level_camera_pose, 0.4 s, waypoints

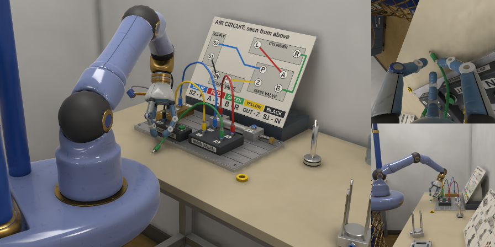R -85 677 1510, -5 86 -51, 54 46 71, 27, tips 0 -21 147, 18 10 146, -19 11 147. Base. Camera 731, 0 40 92, 100 0 0
R479669627495586449554546571027t500500500i500500500m500500500 B500500500

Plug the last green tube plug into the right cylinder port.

R478678622495585448553547571027
